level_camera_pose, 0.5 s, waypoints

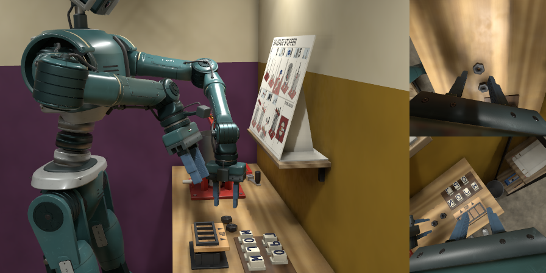R -15 301 1024, 40 91 -13, -32 0 -95, 40. L 57 460 1278, -1 100 0, 96 1 -28, 46. Base. Camera 1326, 0 20 98, 100 1 0
R496575506540591487468500405040 L514615569499600500596501472046 B500500500

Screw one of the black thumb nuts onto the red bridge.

L514617570499600499596501472046
